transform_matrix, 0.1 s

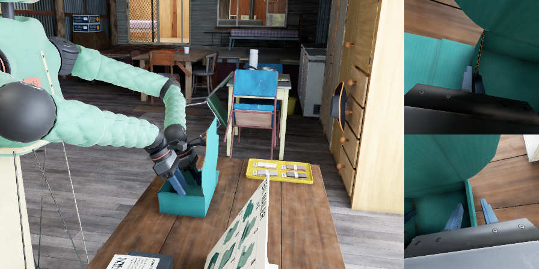R 700 -81 102, 51 6 -86, 10 -100 -1, 41. L 698 159 20, 47 3 -88, 6 -100 0, 3. Base. Camera 1018 -1161 646, -22 93 -30, 97 23 1
right matrix: 0.857 0.097 0.506 0.700 0.079 -0.995 0.057 -0.081 0.509 -0.009 -0.861 0.102; gripper: 0.041
left matrix: 0.881 0.059 0.469 0.698 0.053 -0.998 0.027 0.159 0.470 0.001 -0.883 0.020; gripper: 0.003
base: 0.000 0.000 0.000

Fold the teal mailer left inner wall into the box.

right matrix: 0.809 0.236 0.538 0.704 0.181 -0.972 0.153 -0.094 0.559 -0.026 -0.829 0.119; gripper: 0.048
left matrix: 0.871 0.052 0.489 0.697 0.046 -0.999 0.025 0.158 0.490 0.001 -0.872 0.009; gripper: 0.000
